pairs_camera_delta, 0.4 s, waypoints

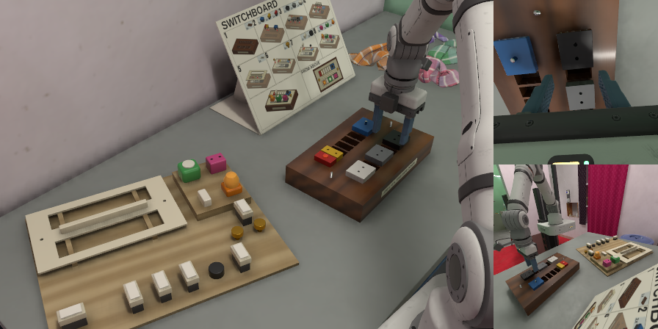R 327 -73 1202, 1 78 62, 74 41 -54, 59. Base. Camera 788, -1 -78 -62

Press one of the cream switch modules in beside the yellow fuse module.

position x=-120 y=+58 z=-74 rotation rx=+0.1 ry=+4.7 rz=+3.4 | base forward=+0 left=+0 turn_left=+0.0
